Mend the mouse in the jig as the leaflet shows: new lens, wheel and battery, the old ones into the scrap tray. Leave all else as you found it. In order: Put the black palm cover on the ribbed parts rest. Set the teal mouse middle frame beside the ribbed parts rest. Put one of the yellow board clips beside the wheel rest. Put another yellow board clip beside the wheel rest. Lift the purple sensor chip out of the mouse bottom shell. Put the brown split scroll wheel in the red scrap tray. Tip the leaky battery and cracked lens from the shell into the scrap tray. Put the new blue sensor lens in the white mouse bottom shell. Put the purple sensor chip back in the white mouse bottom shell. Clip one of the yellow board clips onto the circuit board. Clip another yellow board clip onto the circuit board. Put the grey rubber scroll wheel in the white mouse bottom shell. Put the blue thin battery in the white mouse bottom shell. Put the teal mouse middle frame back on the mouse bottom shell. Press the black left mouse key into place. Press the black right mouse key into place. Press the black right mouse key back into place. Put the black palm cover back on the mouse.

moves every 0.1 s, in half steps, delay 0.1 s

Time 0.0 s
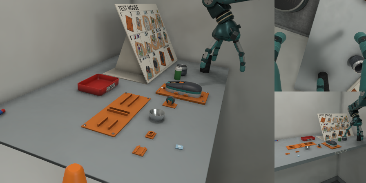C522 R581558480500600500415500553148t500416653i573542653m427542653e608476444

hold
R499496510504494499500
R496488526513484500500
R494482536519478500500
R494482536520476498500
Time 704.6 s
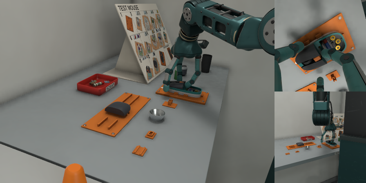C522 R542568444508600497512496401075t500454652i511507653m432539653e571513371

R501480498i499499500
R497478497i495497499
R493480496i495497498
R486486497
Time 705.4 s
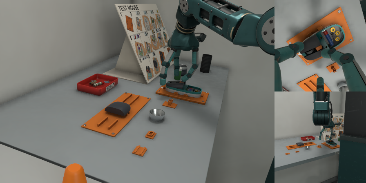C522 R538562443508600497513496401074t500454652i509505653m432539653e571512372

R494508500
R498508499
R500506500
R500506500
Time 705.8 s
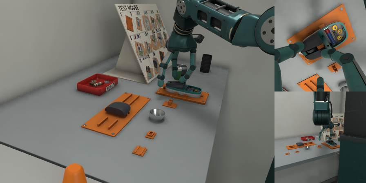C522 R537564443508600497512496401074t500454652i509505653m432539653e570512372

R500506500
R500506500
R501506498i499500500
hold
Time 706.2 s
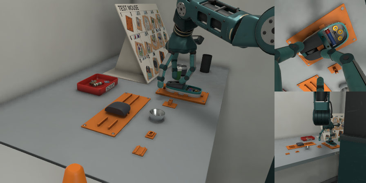C522 R537565443508600497512496401073t500454652i509505652m432539653e570512372

R498504499i500500501
Ri501500502
Ri502501503
Ri503502503
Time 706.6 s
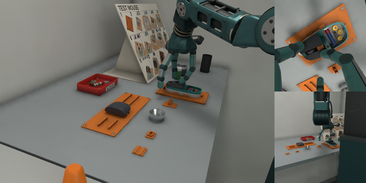C522 R537565443508600497512496401073t500454652i508505652m432539653e570512372

hold
Ri505503502
hold
Ri506504501
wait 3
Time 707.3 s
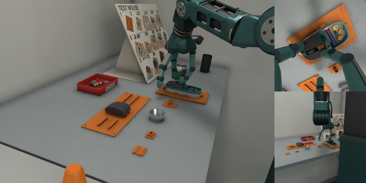C522 R536565443508600497513496401074t500454652i510506652m432539653e570512372

R503504499
R503502499i504502504
R503498499i501501503
R504494499i499500502
R506492502
R506492508
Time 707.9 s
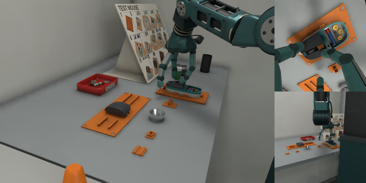C522 R537564443508600497512496401074t500454652i510505654m432539653e570512372

R505494510i499500499
R507500511
R507504511i500500499
R504508508
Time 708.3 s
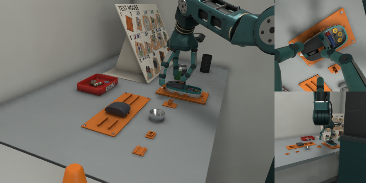C522 R538563445508600497512496401073t500454652i509505653m432539653e570512373

R499508502
R500506500
R500508500
hold
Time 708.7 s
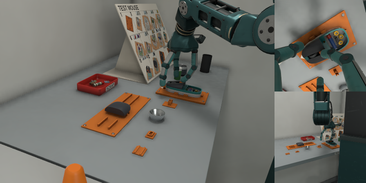C522 R539564446508600497513496401073t500454652i509505652m432539653e570512373

R498510499i502501501
hold
Ri503502503
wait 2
R498506499
R500502500i504502504
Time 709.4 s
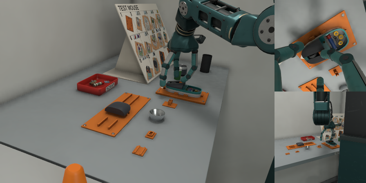C522 R539564446508600497513497401073t500454652i508505652m432539653e570512373

R499498502
R501494504i505503503
R503494509i505503501
R504496512i502501499
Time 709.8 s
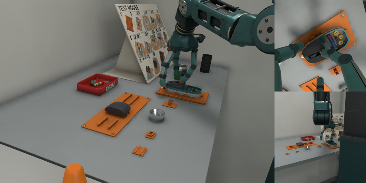C522 R539564446508600497513496401075t500454652i510506655m432539653e570512374

R504500514i499499498
R502504513i496497496
R501506509i496498498
R501508503i498499499
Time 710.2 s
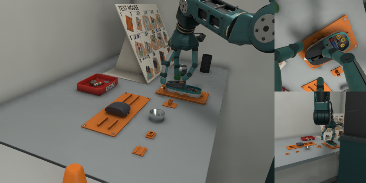C522 R539563449508600497513496401075t500454652i511506653m432539653e569512376

R500508500
R501506498
R500506500i500500501
Ri501500502
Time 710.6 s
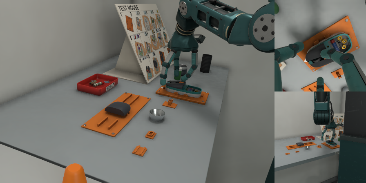C522 R539565449508600497513496401073t500454652i509505652m432539653e569512376

R500506500i501501503
Ri502501503
Ri504502503
Ri506503503
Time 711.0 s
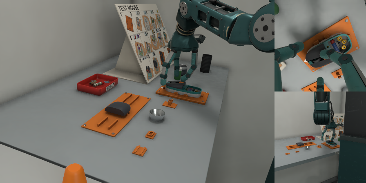C522 R540565449508600497513496401072t500454652i507504652m432539653e569512376

Ri507504503
Ri509505503
Ri510506503
Ri510506503
hold
Ri509505504
Ri506504504
R503500499i503502503
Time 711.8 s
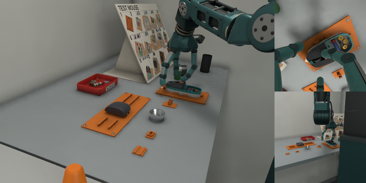C522 R539565450507600497513496401075t500454652i510506652m432539653e569512376

R501496498i500500502
R497494497i498499502
R492492497i497498501
R486494497i498499500
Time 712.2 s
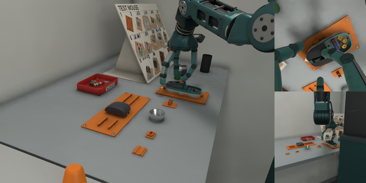C522 R539564449508600497512496401075t500454652i510506654m432539653e569512376

R480496497i499500499
R476500496
R475504498i501500499
R479506499
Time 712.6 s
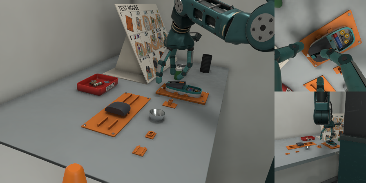C522 R535563449508600497512496401073t500454652i508505653m432539653e567512377

R485508499
R494510500
R498510499
R500508500
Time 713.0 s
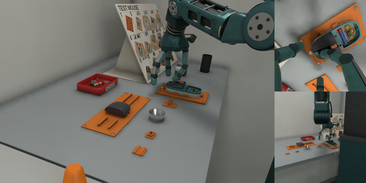C522 R532565449508600497513496401073t500454652i509505653m432539653e566512378

R500506500
R500506500i502501501
R500508500i505503502
Ri507504503
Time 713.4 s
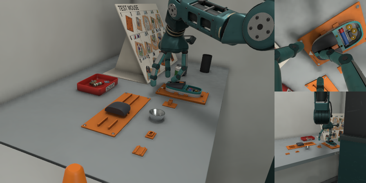C522 R531566449507600497512496401072t500454652i506504651m432539653e566512378

Ri510506505
Ri513507506
Ri513508506
Ri514508506
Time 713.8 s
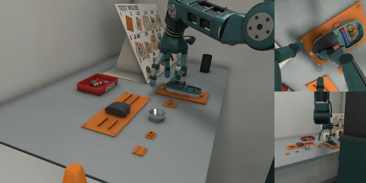C522 R531566449507600497512497401072t500454652i507504651m432539653e566512378

hold
hold
Ri511506505
Ri510506505
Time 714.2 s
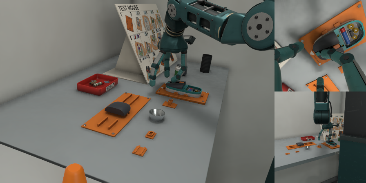C522 R531566449507600498513497401074t500454652i509505652m432539653e566512378

Ri509505505
R505506497i508505505
R503500497
R501496498
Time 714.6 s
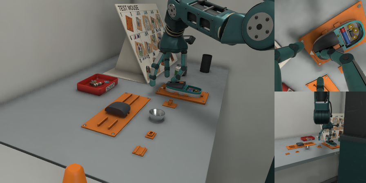C522 R531566449507600498512497401073t500454652i508505652m432539653e566512378

R503490499
R505486497i506504502
R508486496i499500499
R512488496499500497500i495497497
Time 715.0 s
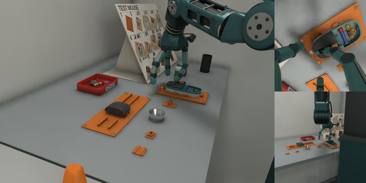C522 R531564449508600497512496401079t500454652i516509656m432539653e566512378

R520490492i494496497
R524492491497500497500
R527496490497500495500
R529498489497500495500
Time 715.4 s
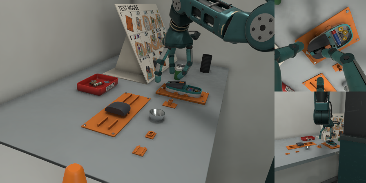C522 R535562447509600496512495401075t500454652i510506653m432539653e567512377

R528498486497500495500
R525500487499500496500
R525504489499500496500
R524506491497500495500
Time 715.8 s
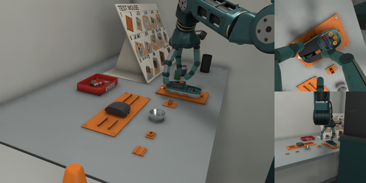C522 R541561444513599495512493401074t500454652i510506653m432539653e570512374

R521508492497498495500
R517510493497498495500
R512512496499500496500
R509514497499500496500
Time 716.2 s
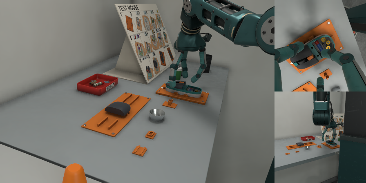C522 R546563443516598493513491401074t500454652i510506653m432539653e571512372

R507514498
R504516499499500497500
R503516499
R500514500
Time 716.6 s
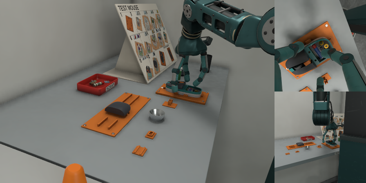C522 R548566442519598492512490401074t500454652i510506653m432539653e571512371

R501510498
hold
R500500500
hold
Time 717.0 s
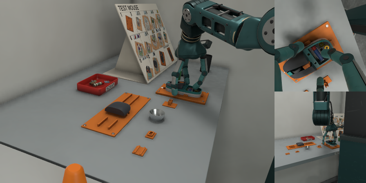C522 R548568442519598492512490401074t500454652i510506653m432539653e571512371

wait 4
R500502500
R500504500
R500504500
R500504500i499499500
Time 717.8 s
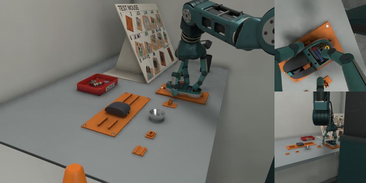C522 R548569442519598492512490401074t500454652i509505653m432539653e571512371

R500506500
Ri498499500
hold
hold
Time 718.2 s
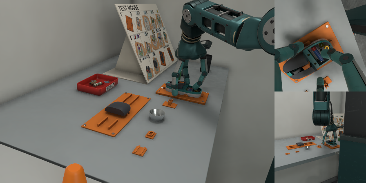C522 R548569442519598493512490401073t500454652i509505652m432539653e571512371

R499506502
Ri499500500
hold
Ri501500500
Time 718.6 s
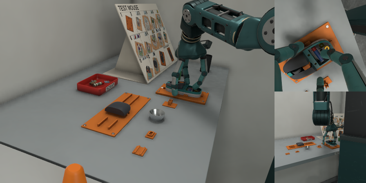C522 R548569442519598493512490401073t500454652i508505652m432539653e571512371

hold
Ri502501501
Ri503501501
Ri503502502
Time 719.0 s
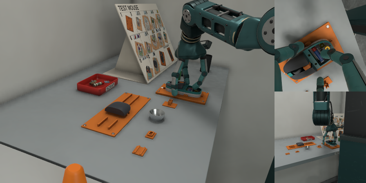C522 R548569442519598493512490401073t500454652i509505652m432539653e571513371

hold
Ri503502503
Ri502501503
Ri500500502
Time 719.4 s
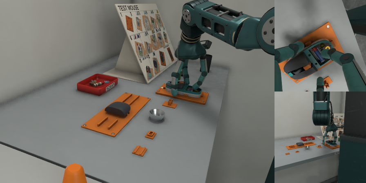C522 R548569442519598493512490401074t500454652i509505653m432539653e571512371

R501504496i500500501
R501502496
R501502498497500497500
R498500499496500492500
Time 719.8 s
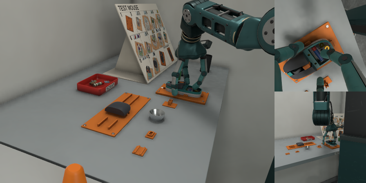C522 R548569442519598492512490401073t500454652i508505653m432539653e571513371

R496500501495500490500
R496502501495500490500
R498502499497500491500
R498502499498500493500
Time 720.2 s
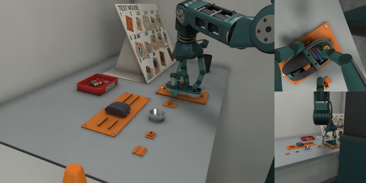C522 R548569442526596489511486402073t500454652i509505654m432539653e569512374

hold
Ri500500501
hold
hold
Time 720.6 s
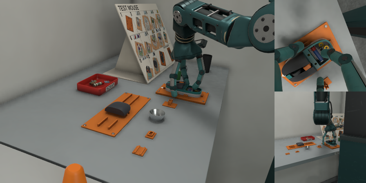C522 R548569442528595489511485402074t500454652i509505654m432539653e568512375

hold
hold
Rt500504501i503502500m505497501
Rm510494503
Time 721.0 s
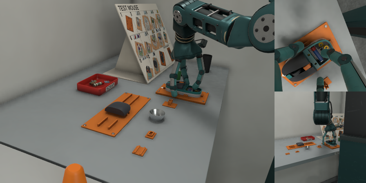C522 R548569442529595489511485402073t500454652i509505654m432539653e568512375

Rt500503500i504502500m510494502
Ri504502500m510494502
Ri501501499m510494502
Ri499499498m510494501
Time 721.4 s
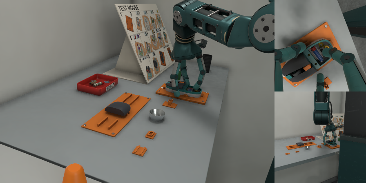C522 R548569442528595488511485402065t500457652i513507654m444532655e568512375

Rm510494500
Ri498499499m510494500
Rm509495500
Rm507496499
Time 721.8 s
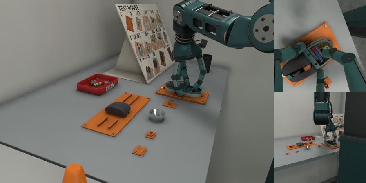C522 R548569442528595489511485402055t500457652i511506652m456525656e568512375

Rm505497499
Rm504498499
Rm503498498
R500498500m503498498
Rm503498498
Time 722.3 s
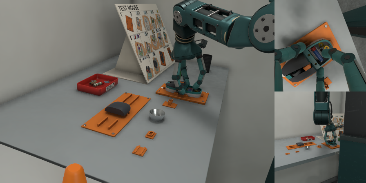C522 R548569442528595489511485402048t500457652i511506652m463521654e568512375

R500496500m504498498
R502496501m505497498
Rt500501500m506497498
R500498500t500502500m506496498
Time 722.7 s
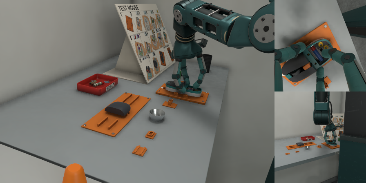C522 R548568442528595488511485402047t500457652i511506652m466520652e568512375

Rt500503501m507496499
hold
Rt500504500m506497500
Rt500505499m505497501
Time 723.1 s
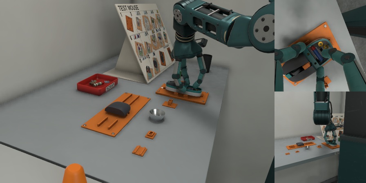C522 R548568442528595489511485402046t500457653i511506652m467519652e568512375

Rt500505498
R502500501m504497500
hold
hold
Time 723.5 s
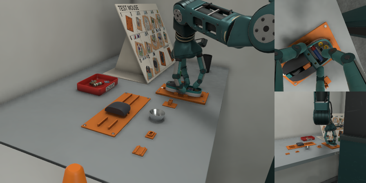C522 R548568442528595489511485402045t500459652i511506652m466520654e568512375

hold
R502498501
hold
R502498501
R502498501t500496501m500500498
Rt500493501m498501498
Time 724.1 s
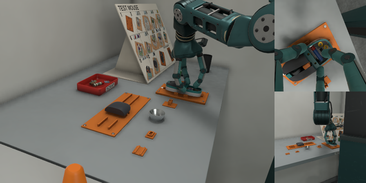C522 R548568442528595489511485402044t500460652i511506652m466520654e568512375

Rt500492502m497502498
Rt500498500m500500498
Rt500503499m502499499
Rt500504499m503498500
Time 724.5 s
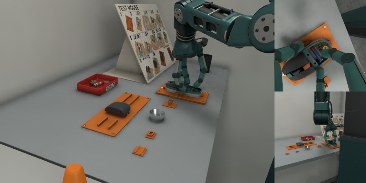C522 R548567442528595489511485402051t500453653i511506652m464521652e569512375

Rm502499501
hold
Rt500501500m501499501
Rm501499501
Rt500497500i502501500m494503501
Rm492505500
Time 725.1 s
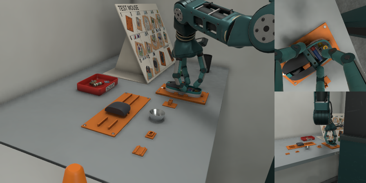C522 R548567442528595488511485402046t500457652i511506652m466520653e568512375

Rm493504500
Rm496502499
Rm500500499
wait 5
R498502499
R498504499
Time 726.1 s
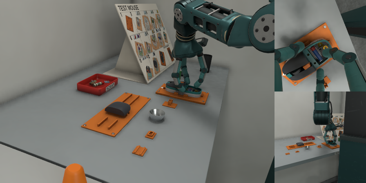C522 R548568442528595489511485402054t500454652i512507652m460523652e568512375

R497506501
hold
R500504500
hold
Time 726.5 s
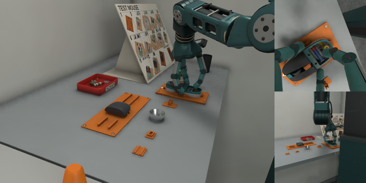C522 R548568442528595489511485402054t500454652i512507652m460523652e568512375

hold
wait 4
Rt500505500m506496500
hold
hold
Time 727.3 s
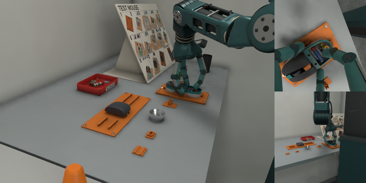C522 R548569442528595489511485402053t500455652i512507652m461523652e568512375

Rm504498500
Rt500503500m505497501
Rt500504500
Rt500505500m505497501
Rt500505500m507496500
Rt500505499m508495498
Rt500505499
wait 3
R500500500
R500498500
hold
R500498500
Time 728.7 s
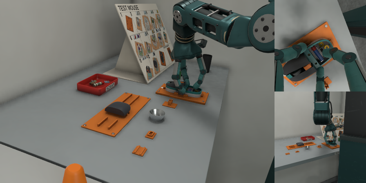C522 R548569442528595488511485402047t500459653i512507652m465520653e568512375

R500496500
hold
hold
hold
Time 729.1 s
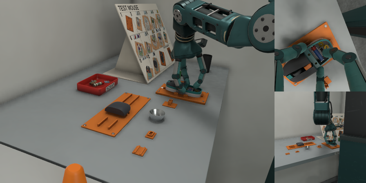C522 R548568442528595488511485402047t500459653i512507652m465520653e568512375

hold
hold
hold
hold
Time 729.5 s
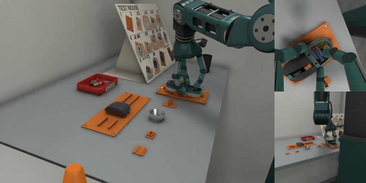C522 R548568442528595488511485402047t500459653i512507652m465520653e568512375

hold
hold
hold
hold
